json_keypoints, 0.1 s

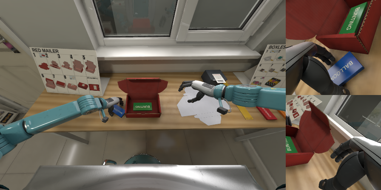R 458 -229 891, 17 34 -93, 77 54 34, 60, tips 15 9 124, 21 84 125, 4 84 125. L 442 167 755, 0 0 -100, -84 54 0, 76, tips 15 -1 124, 21 -92 125, 4 -93 126. Base. Head 0 54. Camera 159 0 1307, 58 0 -81, 0 -100 0
{"right": {"points": [437.2, -269.5, 1002.1, 427.0, -250.9, 877.4, 488.2, -207.5, 904.4], "thumb": [14.8, 9.2, 124.1], "index": [21.0, 83.9, 125.4], "middle": [3.7, 84.0, 125.2]}, "left": {"points": [442.3, 166.6, 875.1, 401.9, 192.9, 755.1, 482.6, 140.5, 755.1], "thumb": [14.8, -1.1, 124.5], "index": [21.2, -92.2, 125.4], "middle": [3.6, -92.6, 125.5]}, "base": [0.0, 0.0, 0.000], "head": [-0.002, 0.948]}

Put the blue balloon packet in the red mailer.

{"right": {"points": [437.4, -269.6, 1002.0, 426.9, -251.1, 877.3, 488.3, -207.4, 904.4], "thumb": [15.0, 9.0, 124.1], "index": [21.0, 84.1, 125.4], "middle": [3.7, 84.2, 125.2]}, "left": {"points": [442.3, 166.6, 874.9, 406.6, 189.9, 754.9, 478.0, 143.5, 754.9], "thumb": [14.8, -9.1, 124.5], "index": [21.2, -84.2, 125.4], "middle": [3.6, -84.6, 125.5]}}
